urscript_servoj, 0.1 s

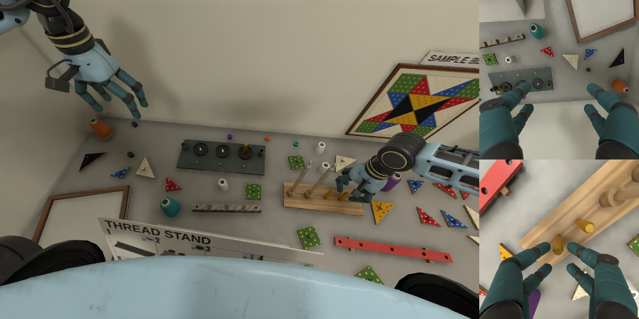R joints 94 77 -121 119 76 -66 -4, 372 -323 66, 0 0 -100, 66 75 0, 23, tips 19 -20 131, 19 19 131, -19 19 131, -19 -19 131. L joints 121 69 -107 108 -76 98 121, 434 316 313, 0 0 -100, 13 99 0, 80, tips 18 48 131, 19 -48 131, -19 -49 131, -19 48 131. Torso joints 740. Base. Head 5 59. Camera 121 6 624, 51 4 -86, 9 -100 0
servoj([1.6321, 1.3432, -2.1137, 2.0796, 1.3335, -1.1452, -0.0660]) # right
rq_move(202) # right
set_thumb([0.019, -0.020, 0.131]) # right
set_index([0.019, 0.019, 0.131]) # right
set_middle([-0.019, 0.019, 0.131]) # right
set_ring([-0.019, -0.019, 0.131]) # right
servoj([2.1158, 1.2056, -1.8707, 1.8926, -1.3245, 1.7078, 2.1193]) # left
rq_move(71) # left
set_thumb([0.018, 0.048, 0.131]) # left
set_index([0.019, -0.048, 0.131]) # left
set_middle([-0.019, -0.049, 0.131]) # left
set_ring([-0.019, 0.048, 0.131]) # left
set_torso([0.740])
set_base([0.000, 0.000, 0.0000])
set_head([0.0854, 1.0281])

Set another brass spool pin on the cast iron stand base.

servoj([1.6240, 1.3382, -2.1161, 2.0737, 1.3279, -1.1350, -0.0643]) # right
rq_move(201) # right
set_thumb([0.018, -0.020, 0.131]) # right
set_index([0.019, 0.020, 0.132]) # right
set_middle([-0.019, 0.020, 0.131]) # right
rq_move(70) # left
set_middle([-0.019, -0.048, 0.131]) # left
set_base([0.000, 0.000, 0.0001])
